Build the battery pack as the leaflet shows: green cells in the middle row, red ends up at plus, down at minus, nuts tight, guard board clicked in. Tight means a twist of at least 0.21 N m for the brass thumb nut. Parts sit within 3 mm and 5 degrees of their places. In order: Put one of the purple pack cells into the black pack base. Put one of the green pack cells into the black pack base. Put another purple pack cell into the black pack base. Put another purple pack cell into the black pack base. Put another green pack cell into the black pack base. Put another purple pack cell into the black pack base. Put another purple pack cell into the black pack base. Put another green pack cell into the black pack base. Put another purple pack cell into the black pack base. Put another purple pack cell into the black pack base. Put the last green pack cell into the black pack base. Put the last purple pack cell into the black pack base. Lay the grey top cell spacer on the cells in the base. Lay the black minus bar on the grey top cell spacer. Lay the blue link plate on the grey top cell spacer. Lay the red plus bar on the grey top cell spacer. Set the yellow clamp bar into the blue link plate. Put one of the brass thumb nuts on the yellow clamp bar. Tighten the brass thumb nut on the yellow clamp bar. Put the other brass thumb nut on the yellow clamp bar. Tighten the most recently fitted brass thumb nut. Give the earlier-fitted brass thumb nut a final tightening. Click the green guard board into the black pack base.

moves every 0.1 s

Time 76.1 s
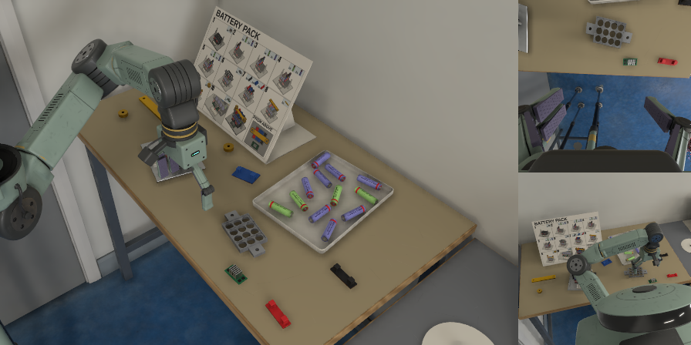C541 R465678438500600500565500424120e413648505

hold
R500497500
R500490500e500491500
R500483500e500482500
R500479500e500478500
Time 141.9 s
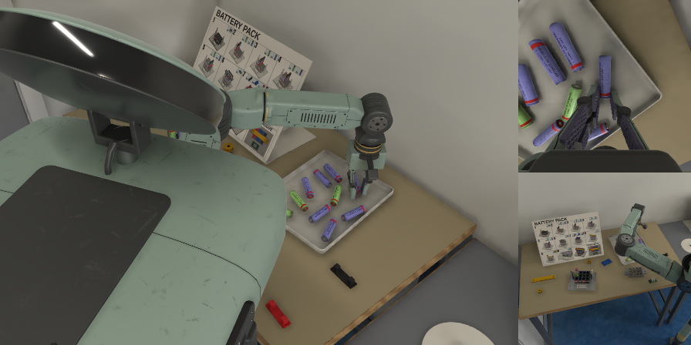C541 R563725489500600509600500504017e474657473

hold
R500497500
R500491499
R500484499
R500479500
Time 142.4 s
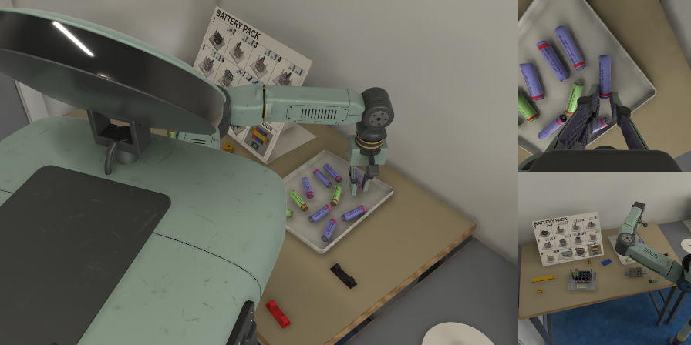C541 R564720489500600509600500503017e474656473

R500479501
R500482500
R500488500
R500495500
hold
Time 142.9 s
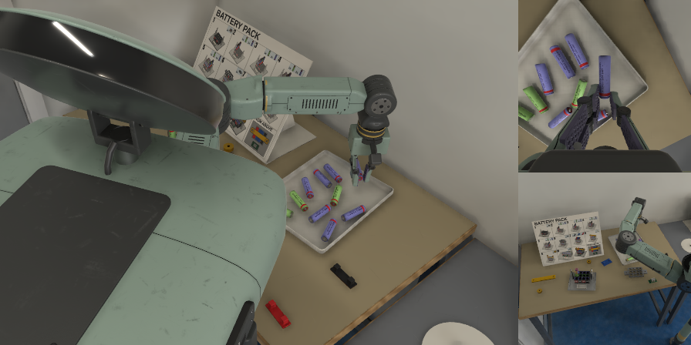C541 R564714489500600509600500504017e474652472

hold
R499496500
R496489500500498498500
R484477499501494495500
R470466499501490491500
R454457499501485485500
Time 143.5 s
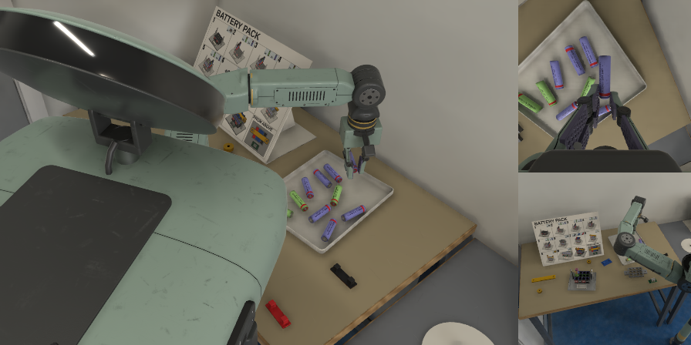C541 R557705488506599510599493512017e464648471

R442454499500481481500
R436457501498479480500
R436462504497478479500
R438474507495479478500
R441487509494480478500
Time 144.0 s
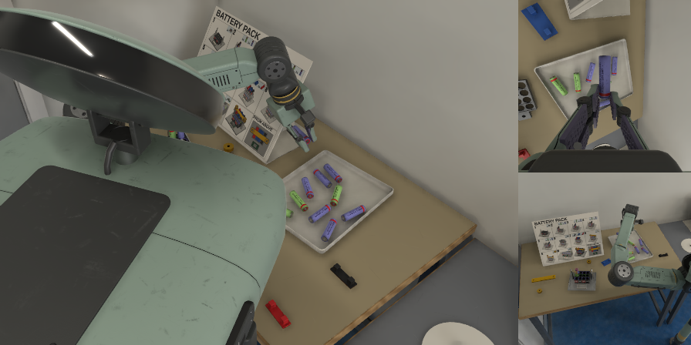C541 R525684489538591517579459546017e417649456

R439495513492480477500
R440498515491482477500
R439499518490482476500
R440498520489483476500
R441498523487484477500
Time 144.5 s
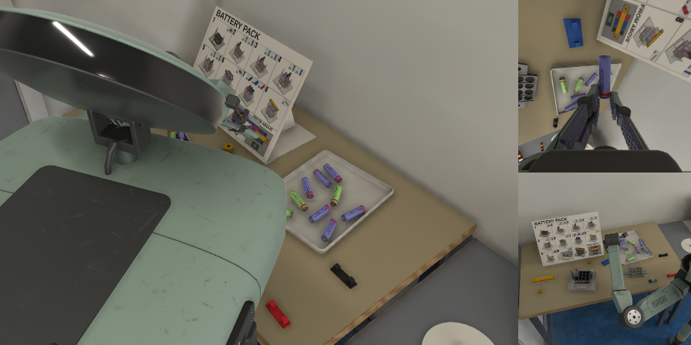C541 R492682497567571522535444575017e390677430

R443499525486486477500
R444500528486488477500
R443500530485489476500
R445499533483490476500
R448501535483491477500
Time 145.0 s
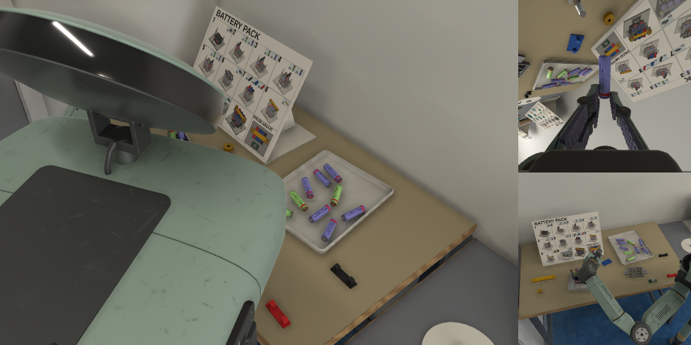C541 R462681512588542524494461592017e388697420

R450506537482493477500
R452512537482494477500
R457520537484496479500
R464527533486498483500
R478530522491499489500
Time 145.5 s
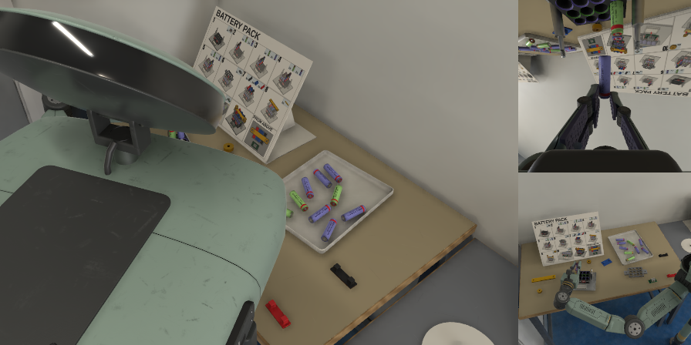C541 R437689530597512523477497597017e396703430

R490528511496499495500
R497519504
R500510501
R501504500
hold
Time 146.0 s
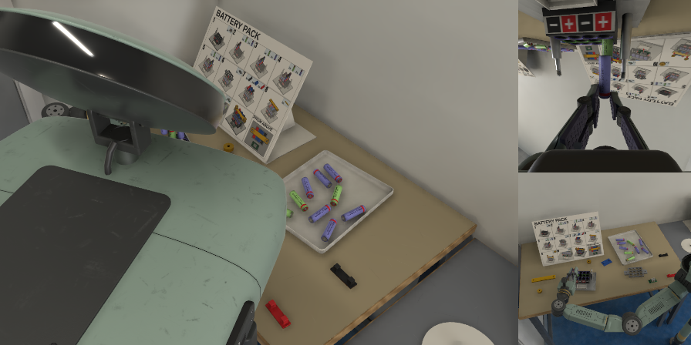C541 R434698533597508524476501597017e398706432

hold
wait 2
R500502500
R499505500
R499509500
R499512500
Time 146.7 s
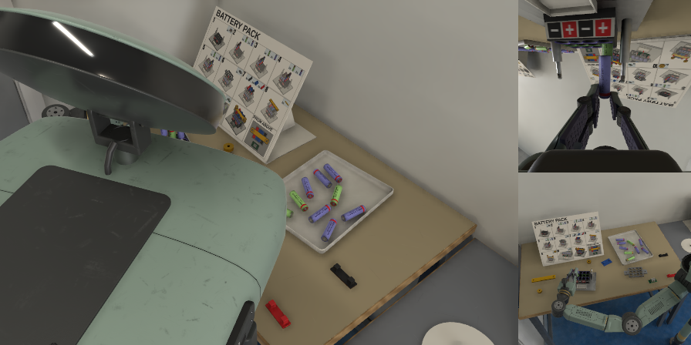C541 R433701533597508524476501597017e399707432

R500513500
R500513500
R500510500499500500500
R500507500
hold
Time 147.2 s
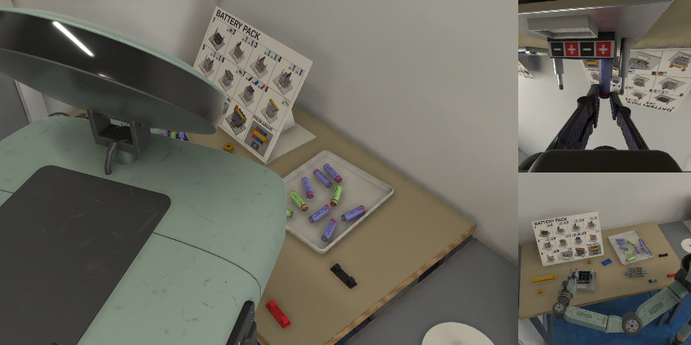C541 R433706533597508524476502597017e400708432

hold
hold
R500502499
R500505499
R500508500
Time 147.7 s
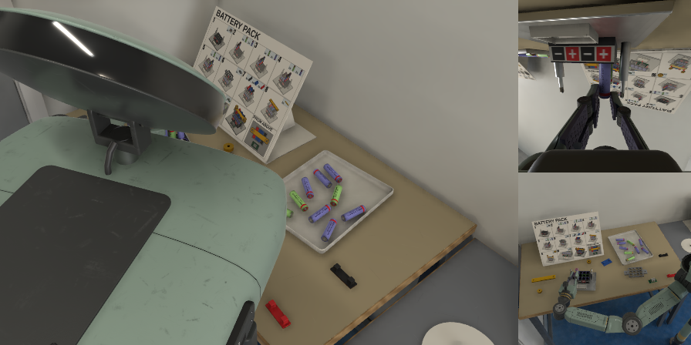C541 R433708533597508524476501597017e400709432

R500510500
R500509500
R500507500500500500515
R500504500500500500506
hold
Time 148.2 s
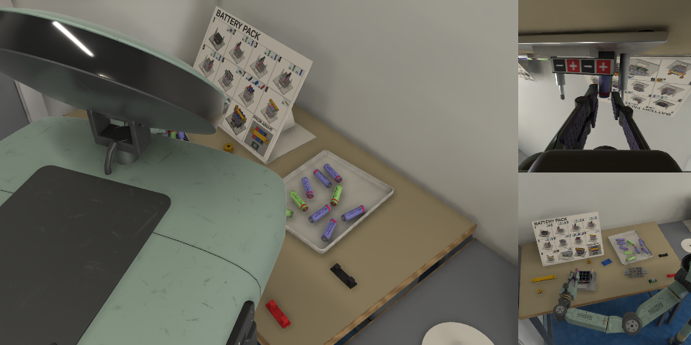C541 R433711533597508524476502597023e401710432

hold
R500499500
R499494500
R499488500
R501482500501500501500
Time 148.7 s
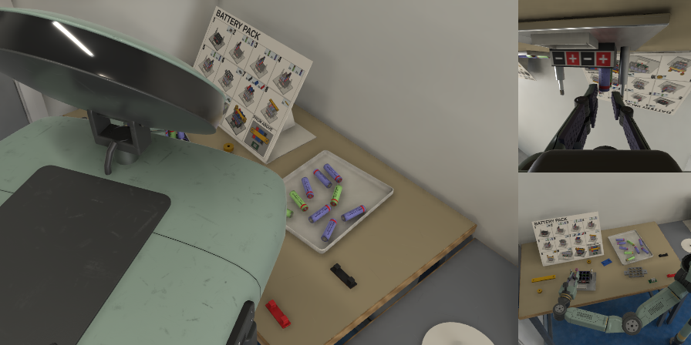C541 R433708533597508524476501597023e400709432

R507480499503500502500e493492497
R520485497509502507500
R535493495516504514505
R550500492523507520500
R560502489528511523500
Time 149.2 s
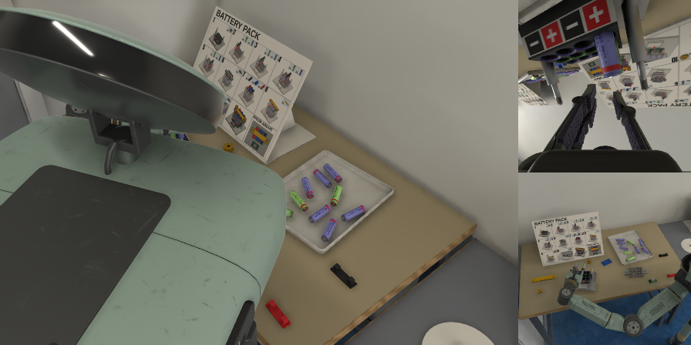C541 R451703530595525520487470595028e398708430

R563501486529514524497
R564502482529516524500
R562502479528518524500
R561502478527521524500
R559502476526524523500
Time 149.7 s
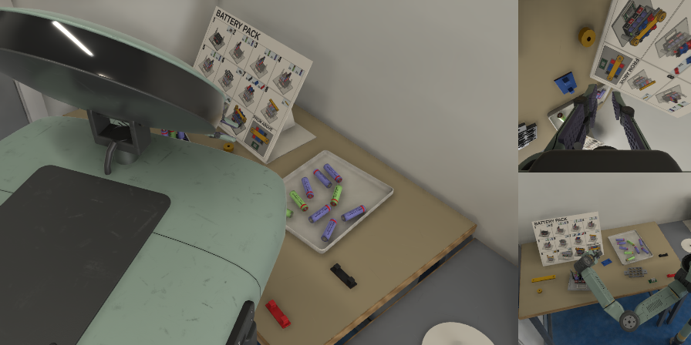C541 R485704520581558512538433563025e399703435

R557502474525526522500
R555501470523528521500
R556500466521529521500e519465532
R553501465518530520500
R551501464516532518500
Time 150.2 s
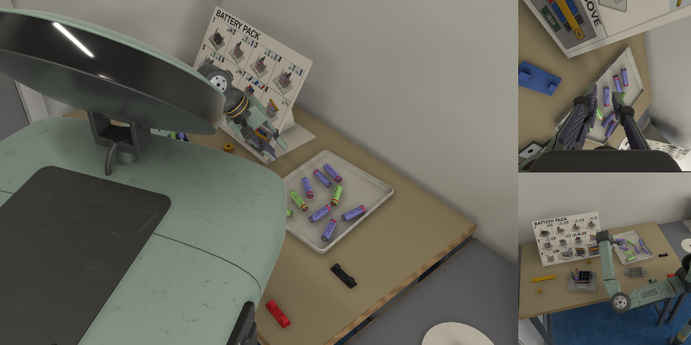C541 R514705504557582502582443503025e408687451

R552501459515535518500
R550501457513536518500
R546501455510536517500
R543503454508536516500
R541511452505536515500
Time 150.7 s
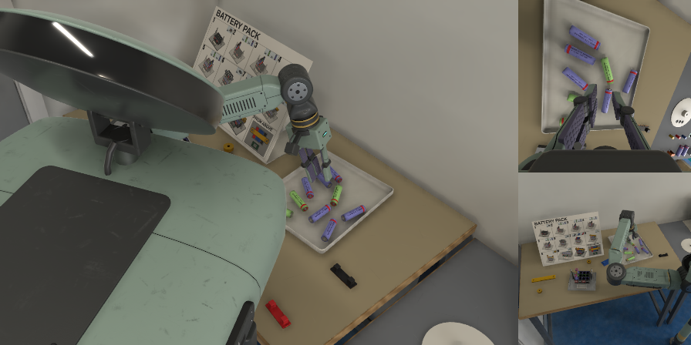C541 R540706480525596492575475438025e434670468

R536519455503533513500
R526524466501525509500
R516525478500515505500
R507520490500507502500
R502512497
